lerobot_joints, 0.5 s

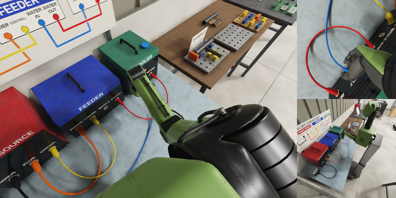R joints 19 8 84 -88 -106, 540 -288 122, 35 -68 -65, -3 68 -73, 31, tips 16 24 124, 24 70 126, 6 69 125, -10 40 63. Torso joints 909. Base. Head -33 58. Camera 107 -38 800, 44 -29 -85, -55 -84 0
{"j1.pos": 18.9, "j2.pos": 7.6, "j3.pos": 84.0, "j4.pos": -87.7, "j5.pos": -106.2, "grip.pos": 32, "thumb_x.pos": 15.9, "thumb_y.pos": 23.7, "thumb_z.pos": 123.9, "index_x.pos": 24.0, "index_y.pos": 70.3, "index_z.pos": 125.5, "middle_x.pos": 6.1, "middle_y.pos": 69.4, "middle_z.pos": 125.1, "ring_x.pos": -9.9, "ring_y.pos": 40.3, "ring_z.pos": 63.2, "t1.pos": 909.0, "forward.pos": 0.0, "left.pos": 0.0, "turn_left.pos": 0.0, "pan.pos": -33.0, "tilt.pos": 58.0}

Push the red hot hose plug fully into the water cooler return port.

{"j1.pos": 20.8, "j2.pos": 9.6, "j3.pos": 81.6, "j4.pos": -86.5, "j5.pos": -85.2, "grip.pos": 33, "thumb_x.pos": 16.2, "thumb_y.pos": 23.8, "thumb_z.pos": 124.0, "index_x.pos": 24.0, "index_y.pos": 70.3, "index_z.pos": 125.5, "middle_x.pos": 6.1, "middle_y.pos": 68.8, "middle_z.pos": 124.9, "ring_x.pos": -9.9, "ring_y.pos": 40.1, "ring_z.pos": 65.6, "t1.pos": 909.0, "forward.pos": 0.1, "left.pos": 0.0, "turn_left.pos": 0.0, "pan.pos": -33.0, "tilt.pos": 58.0}
